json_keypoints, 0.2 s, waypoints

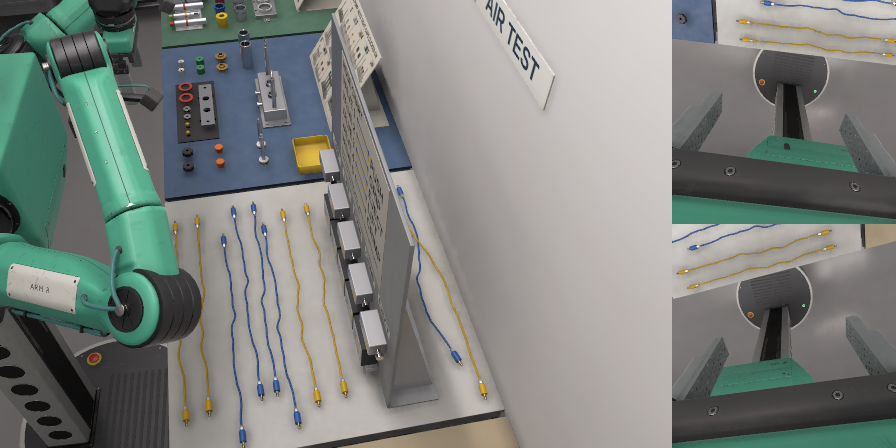R 317 -133 608, 0 0 -100, 0 -100 0, 110. L 324 111 604, 0 0 -100, 0 -100 0, 110. Base. Camera 582 -947 1355, 8 65 -76, 99 -12 0
{"right": {"points": [317.1, -133.4, 728.4, 317.5, -68.1, 608.6, 317.4, -198.1, 608.3]}, "left": {"points": [323.2, 110.6, 724.1, 323.4, 45.8, 604.0, 323.6, 175.8, 604.2]}, "base": [0.0, 0.0, 0.000]}

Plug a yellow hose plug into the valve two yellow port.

{"right": {"points": [320.9, -133.4, 727.3, 320.8, -68.4, 607.4, 320.8, -198.4, 607.3]}, "left": {"points": [327.2, 110.4, 723.2, 327.1, 45.4, 603.2, 327.1, 175.4, 603.2]}, "base": [-17.9, -37.1, 0.050]}
